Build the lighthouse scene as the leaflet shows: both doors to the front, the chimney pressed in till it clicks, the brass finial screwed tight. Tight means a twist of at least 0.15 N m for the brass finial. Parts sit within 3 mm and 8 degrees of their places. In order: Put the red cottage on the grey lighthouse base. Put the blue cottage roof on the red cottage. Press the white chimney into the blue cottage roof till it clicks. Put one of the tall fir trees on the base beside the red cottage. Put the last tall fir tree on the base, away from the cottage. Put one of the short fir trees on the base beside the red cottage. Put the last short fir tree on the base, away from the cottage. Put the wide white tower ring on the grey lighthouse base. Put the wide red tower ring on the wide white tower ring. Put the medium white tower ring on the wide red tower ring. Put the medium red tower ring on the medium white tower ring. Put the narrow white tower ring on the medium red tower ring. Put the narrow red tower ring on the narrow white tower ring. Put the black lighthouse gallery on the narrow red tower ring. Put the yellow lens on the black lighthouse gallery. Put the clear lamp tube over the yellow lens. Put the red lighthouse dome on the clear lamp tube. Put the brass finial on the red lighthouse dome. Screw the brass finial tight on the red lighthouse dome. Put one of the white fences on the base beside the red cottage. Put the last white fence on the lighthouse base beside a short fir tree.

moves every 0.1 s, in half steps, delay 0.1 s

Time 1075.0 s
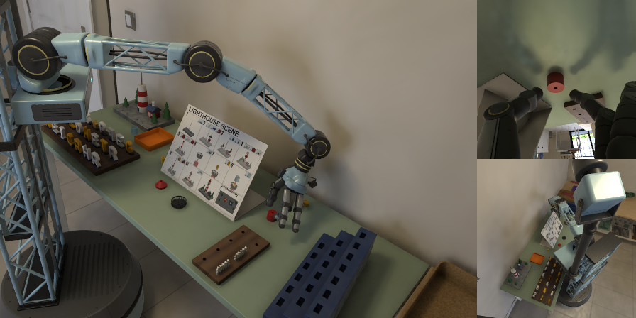C533 R551730524459590483527494404050t500462676i530623659m500536678r470624657e481608548

R498522501t500505499i500499500m500493498r500496503
R501512502t500502500i500502498m500497500r500501500
R500506500t500505500m500495500
Rm500497501
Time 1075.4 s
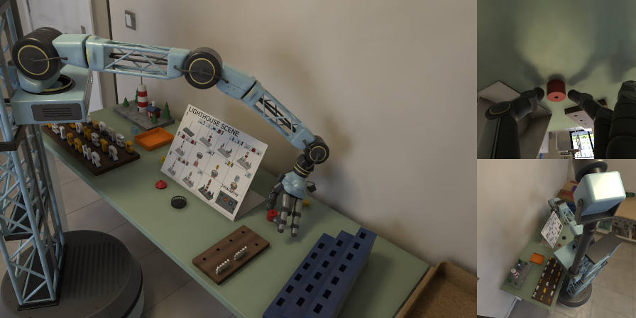C533 R551733524459590483527494404043t500465675i530619662m500531678r470624658e481611547

Rt500504500m500496500
Rt500505500i500504496m500495500
Rm500495500
Rt500504500m500495500
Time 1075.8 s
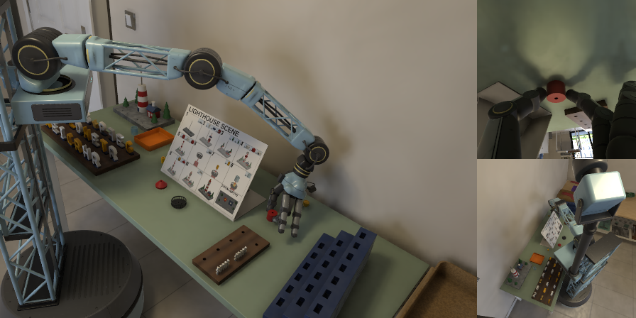C533 R551734524459590483527494404034t500470676i530621661m500527678r470625657e481611547

Rt500501500m500497499r500499501
R500496500t500504498i500502499m500493497r500496504
R500472500t500507498i500497502m500488496r500493506
R500440497i500493505r500492507
R502402499t500508498i500492506r500490508
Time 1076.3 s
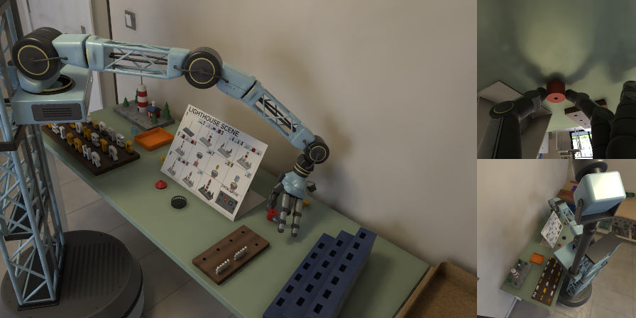C533 R551730524459590483527494404031t500471676i530619662m500525678r470619662e481605548

R498380501i500492506r500492506
R498366504500502500500i500492505
R497362503i500492505r500495503
R495360504498504501500i500492505
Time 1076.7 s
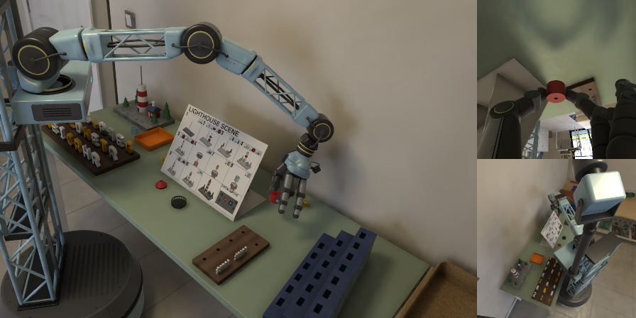C533 R551705524460590484526494404031t500471676i530608669m500525678r470610669e478583550

R494360505500504503500i500492505r500498501
R491362513500506503500i500493504r500495503e473416499
R486366520500508503500
R479370531500512503500
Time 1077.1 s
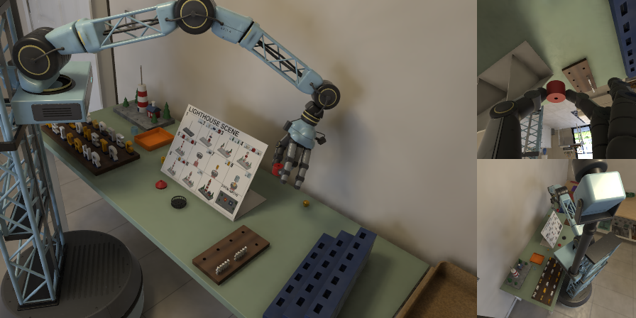C533 R549676526459590485522494403031t500471676i530600674m500525678r470606671e471563551

R471376543501514502500i500498501r500497502
R453400562501518502500
R435426578500522503500
R420454593500522503500r500500499
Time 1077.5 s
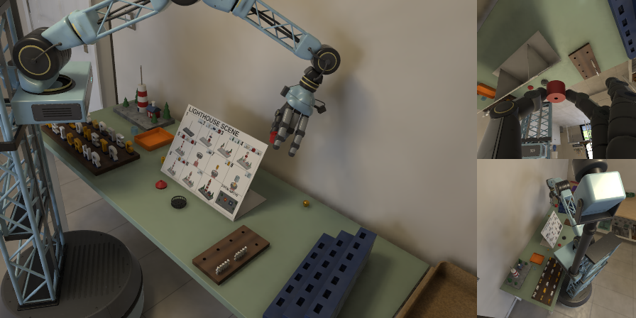C533 R541653537458590490511494401031t500471676i530598675m500525678r470602674e462544556

R412472600500520503500
R405486601501516502500r500500499
R402490598501512502500i500499500r500496502
R402492595501508502500r500494503
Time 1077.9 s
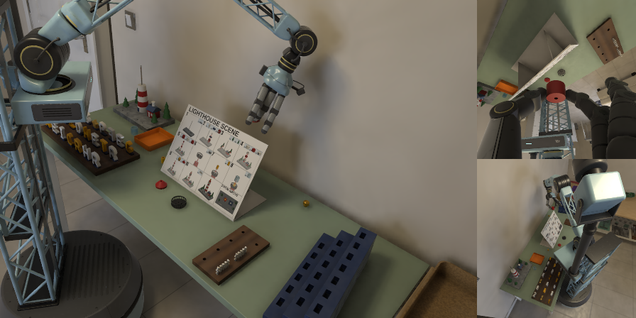C533 R522648557457590495498494400031t500471676i530598676m500525678r470602673e448528565

R404492591501506502500
R407492591501504502500i500498501r500496502e440446525
R407492594500504500500
R407490597500504500500
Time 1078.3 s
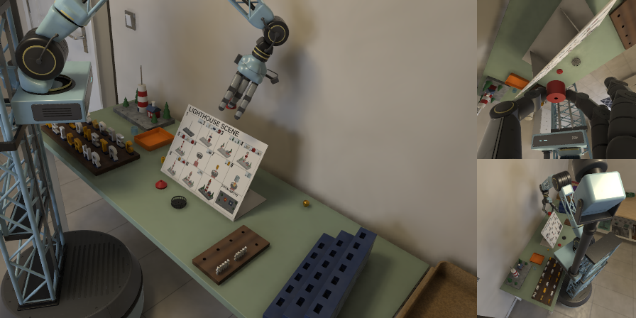C533 R501647576456590497494494400031t500471676i530596676m500525678r470596676e435516571

R408490601501506502500
R413494604501506502500
R416500605501508502500
R417504609501510502500
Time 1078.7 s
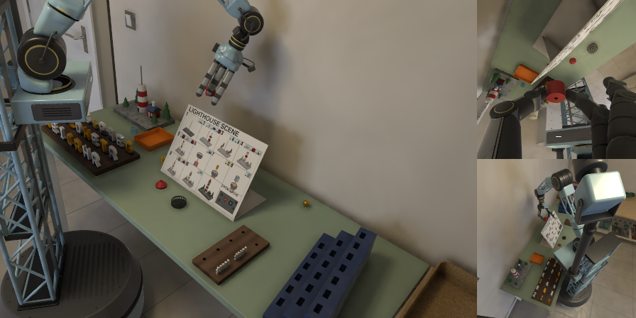C533 R482645597457590499490494401031t500471676i530595677m500525678r470595676e423508578

R417508609500512500500
R420510609500512500500
R421510611501514502500
R422508612501516502500
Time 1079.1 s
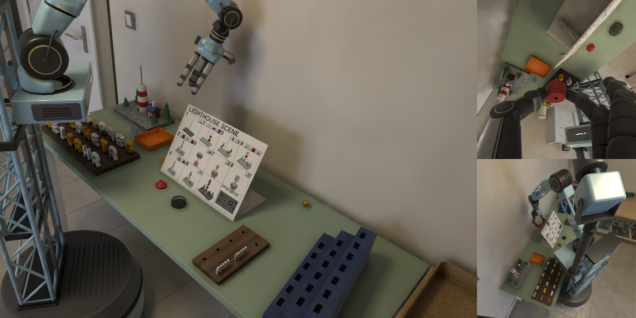C533 R464647620457590502482493402031t500471676i530595677m500525678r470595677e415506585

R422506612501520502500
R420504609502522499500
R416504605502522499500
R412504600502522499500
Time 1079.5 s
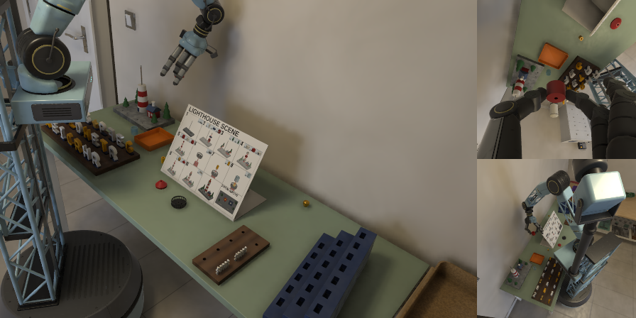C533 R449648640457590507470493405031t500471676i530595677m500525678r470595677e410504590

R412506600502522499500
R415506603502520499500e473498524
R419506605501516502500
R423508606501514502500
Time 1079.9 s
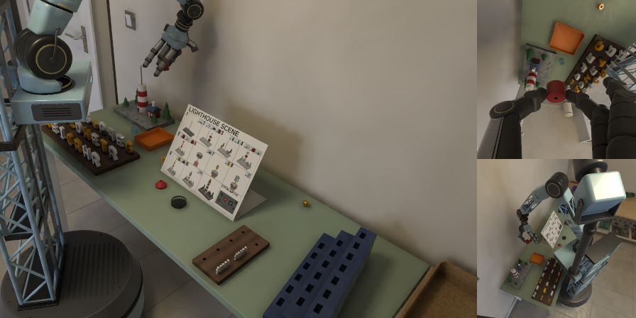C533 R428650664460590514454493411031t500471676i530595677m500525678r470595677e401503597

R424510608503512500500
R427512611503510500500
R431514613503508500500
R431520616503506500500
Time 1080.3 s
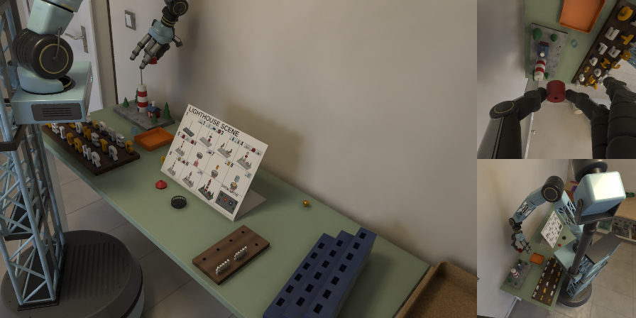C533 R412652687460590517447493415031t500471676i530595677m500525678r470595677e397507608

R432524614503506500500
R440530599503506500500
R456536580
R474538552503502500500
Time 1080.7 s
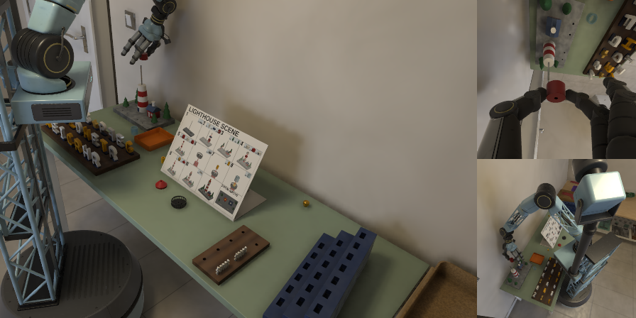C533 R398658708461590519444493417031t500471676i530595677m500525678r470595677e394514621

R485534526503502500500
R497520508
hold
hold
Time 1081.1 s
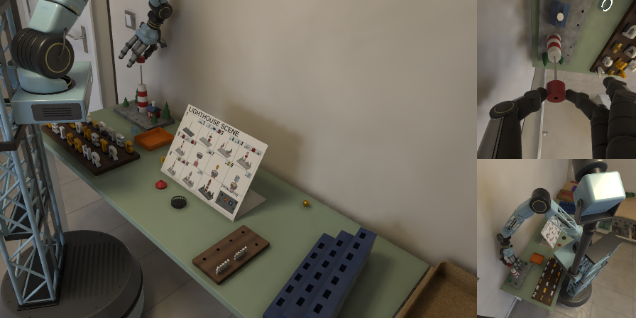C533 R395664714461590520444494418031t500471676i530595677m500525678r470595677e395517625

hold
R500500500
R500502500
R500510497
R500518497
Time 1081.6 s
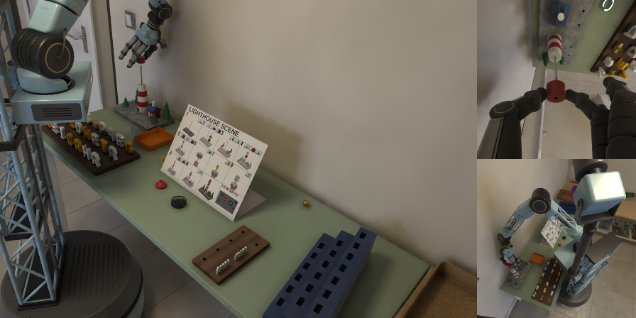C533 R395664714461590521443494418031t500471676i530595677m500525678r470595677e395517625

R500522497
R502522499
R502530499
R500542500
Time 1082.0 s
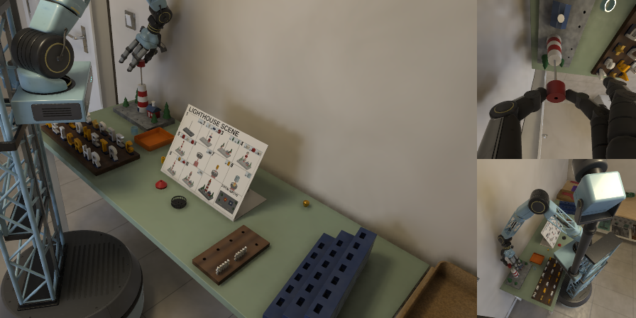C533 R395670713461590521444494418031t500471676i530595677m500525678r470595677e397520627

R499564498
R499578498
R499582498
R500572500
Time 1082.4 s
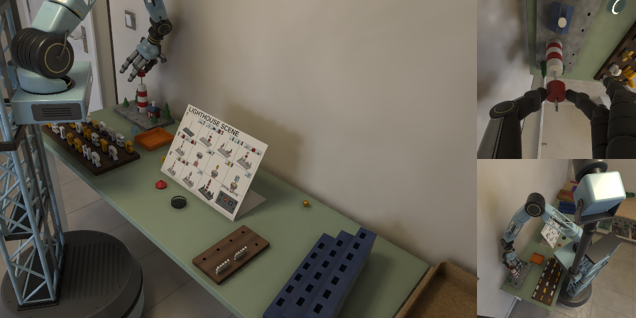C533 R394685713461590520444494418031t500471676i530595677m500525678r470595677e402529634

R501552502
R503534500
hold
R502504499
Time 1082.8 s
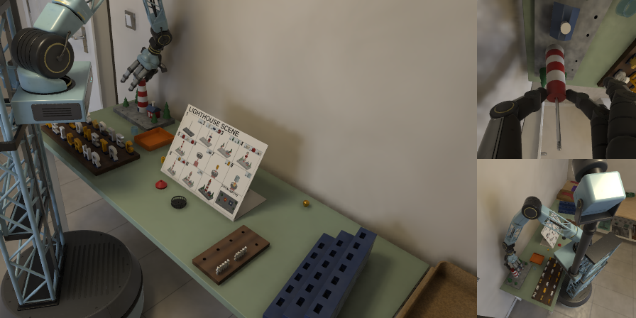C533 R395693714461590521444494418031t500471675i530595677m500525678r470595677e405534637

hold
hold
R500500500
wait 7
Rm500489497
R500500497500502500500t500503499m500495499
Rt500499500m500500501
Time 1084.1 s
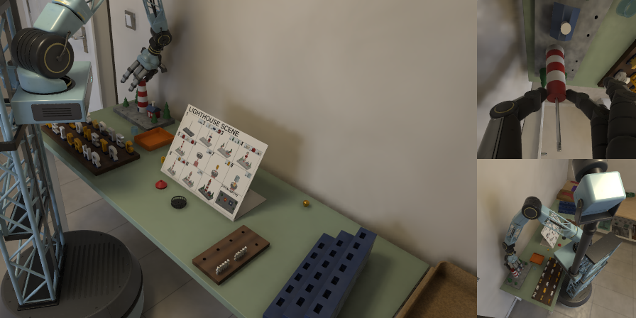C533 R395693714461590521443494418031t500471675i530595677m500525678r470595677e405534637

R500502497m500501500
R500502497500498500500t500499500
Rt500499500m500501499
Rt500498500m500501500
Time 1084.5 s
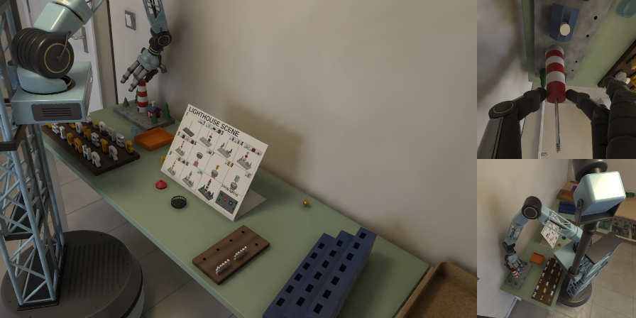C533 R395693713461590521443494418035t500469676i530595677m500527678r470595677e405534637

Rt500494500i500504498m500506500r500504498
Rt500494500i500517491m500506500r500516491
Rt500496500i500517491r500522486
Ri500516490r500521486
R502496499i500510492r500514490
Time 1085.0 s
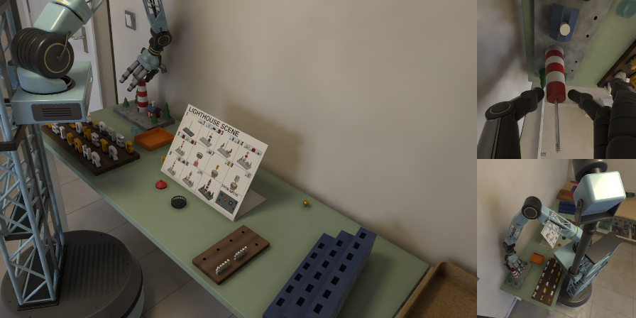C533 R395693713461590521443494418046t500464676i530610669m500533678r470611667e405534637

R509480489i500508494r500509493
R520466475500498500500t500498500i500510492m500502500r500505496
R531464441499492496500t500495500m500506500r500503497
R536474408496488493500t500492500i500504496m500509500r500502498
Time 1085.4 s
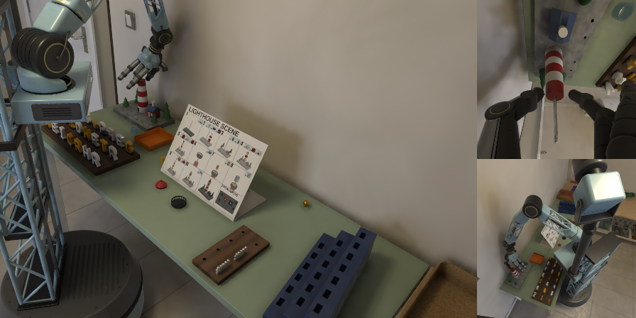C533 R398688710461590520444495417048t500463676i530622660m500534678r470623658e405529632

R537488384493486492500t500489500i500502498m500511500
R536500374492484491500t500491500i500502498
R536510371492482491500i500504496m500505500
R535514372494480490500
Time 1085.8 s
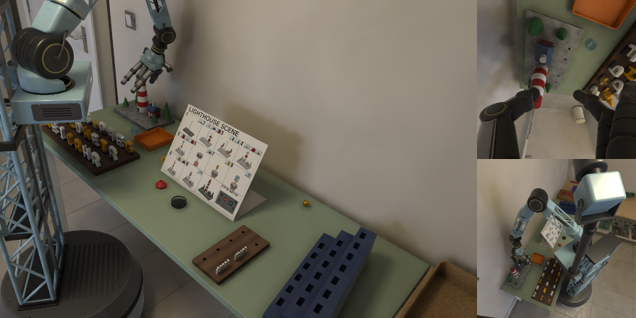C533 R406687685465593513453495412068t500454676i530622659m500545678r470624657e406521623

R536514371494480490500
R535514372492480488500e510480462
R532516372493478485500e508482467
R530518373494474484500
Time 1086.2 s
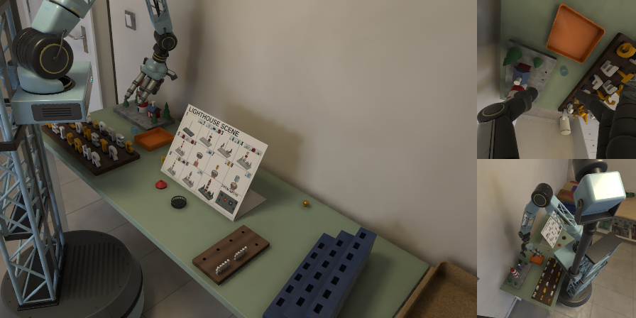C533 R414690658472596506466496406071t500452676i530622659m500546678r470624657e409517614

R528520373493472482500
R528520373493472480500
R530520376494472478500
R536520374496472480500
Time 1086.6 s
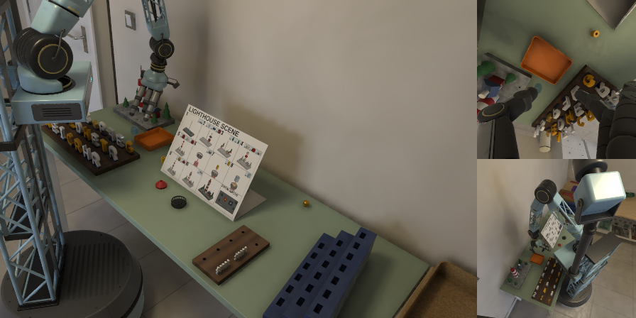C533 R421694632484599499485496401071t500452676i530622660m500546678r470624657e411514609

R540520372498470483500
R543522373498468486500
R546522376499468490500
R550524380499468493500
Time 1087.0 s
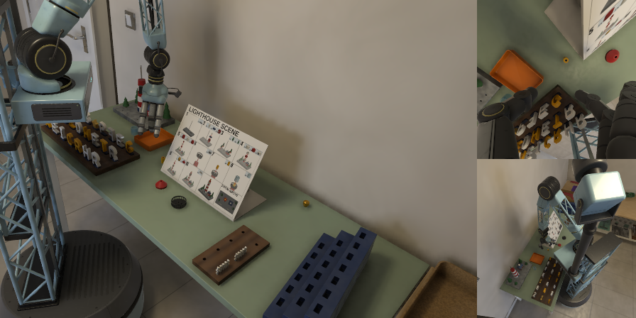C533 R430698606495600497507497400071t500452676i530622660m500546678r470624657e421515599

R550526383499470496500
R548528387497472497500
R548528387499474498500
R548526387500476497500
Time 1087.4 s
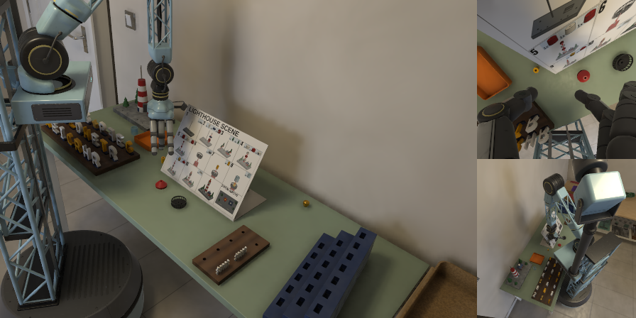C533 R441704582498600496529497404071t500452676i530622660m500546678r470624657e435520583

R551528385500478497500
R551530385500480497500
R551534387499480498500
R549540389500482497500
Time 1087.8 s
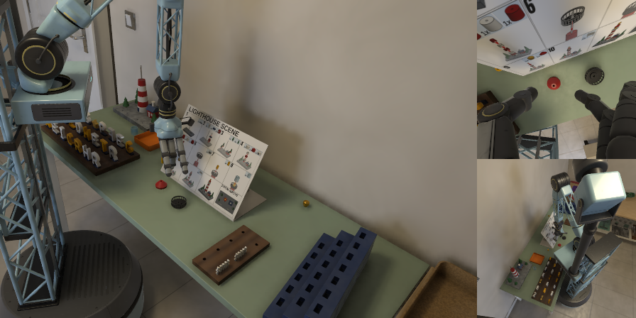C533 R452710558500600497544497410071t500452676i530622660m500546678r470624657e447526563

R543546400500484497500
R538550412500486497500
R529548435499490498500
R517542464
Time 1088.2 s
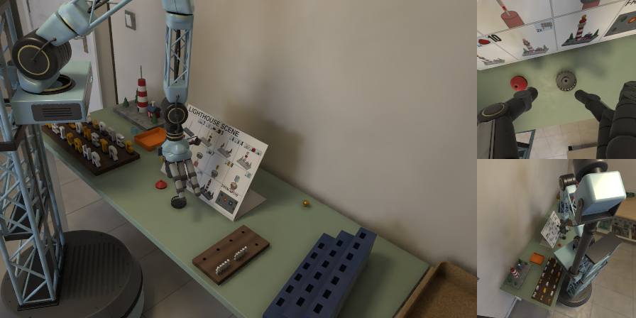C533 R461720538501600498554497416071t500452676i530622660m500546678r470624657e456536545

R508526488499498498500
R502512499
hold
hold
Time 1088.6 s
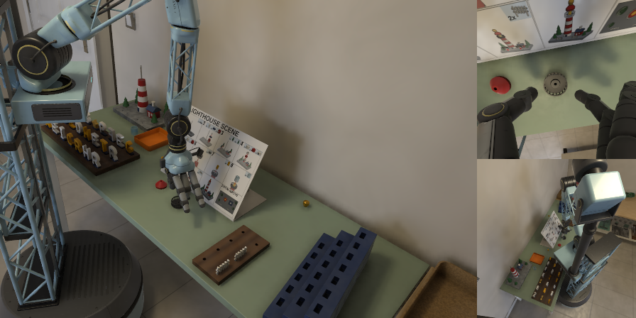C533 R463725535502600497556497417071t500452676i530622660m500546678r470624657e459540545

hold
hold
R501512502
R504526502
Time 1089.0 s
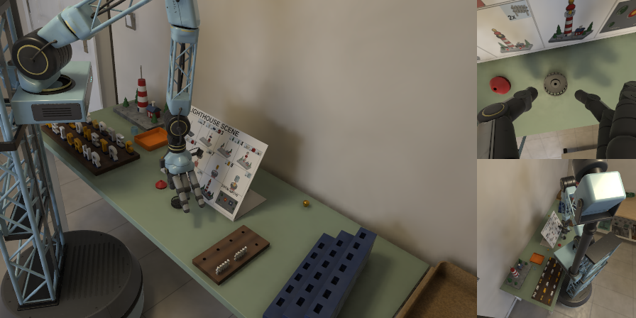C533 R463725535502600497556496417071t500452676i530622660m500546678r470624657e459541546

R504536502
R504536502t500502500i500503497m500498500
R501530502m500497500e519532513
R500522500t500505500i500499500m500492499r500496504e513522509
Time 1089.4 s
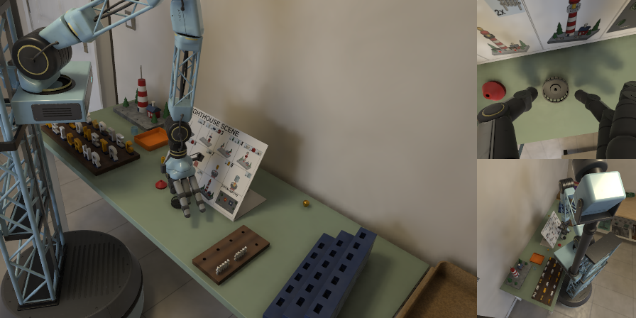C533 R463732536502600497556497417070t500452676i530622660m500545678r470624657e464548547

R500512500t500503500i500503497m500498500r500501500e508514506
Rt500505500m500496500e503506503
R500500500t500505500m500496500
Rt500505500m500495500
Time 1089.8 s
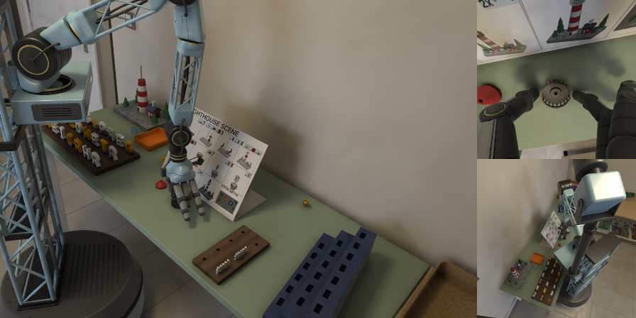C533 R464735536502600497556496417061t500456676i530620662m500541678r470624657e465550548

Rt500505500m500495500
Rt500505500m500495500
Rt500501500m500499500
Rt500503499i500503498m500494499r500497502
R500496500t500505499i500498502m500491498r500493506
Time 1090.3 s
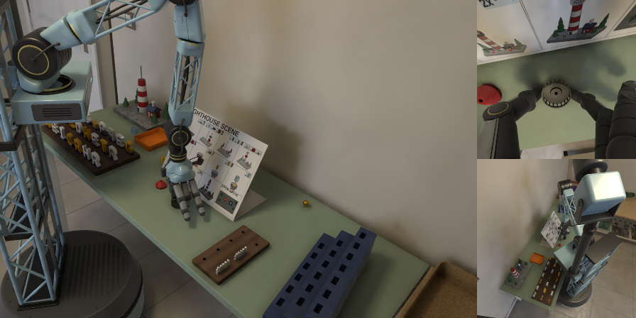C533 R463734536502600497556496417054t500460676i530620661m500537678r470625657e465550548

R497478505i500494505r500493506
R492456518t500506499i500492507m500491498r500492506
R484436548500498500500i500491507r500492506
R473430579i500493505r500492506
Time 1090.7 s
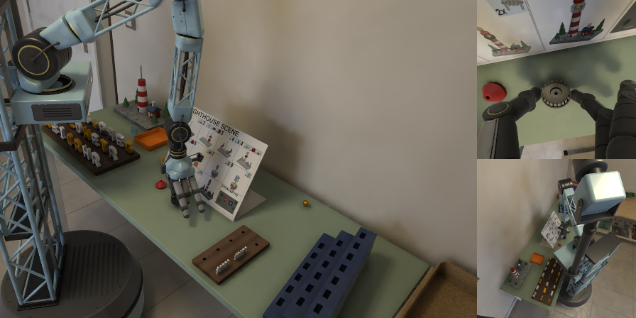C533 R463730537502600497556496417052t500460676i530616665m500536678r470617663e462545549

R462432599500496503500i500494504r500492505
R454436606500494503500i500497502r500492505
R452442610i500497502r500492505
R452444613498496501500i500497502r500492505
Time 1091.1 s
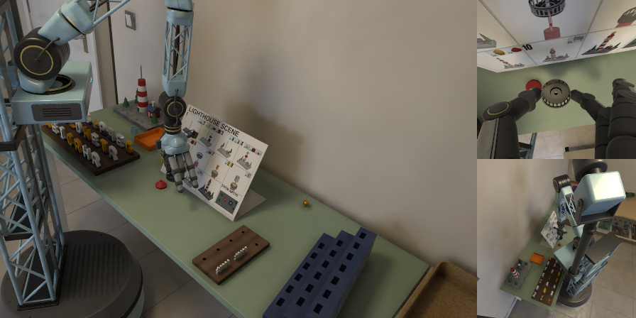C533 R454714559502600497558496419052t500461676i530608670m500536678r470606671e447528570

R452446613498496501500
R451448611501496502500
R451450608501496502500
R454448609501496502500
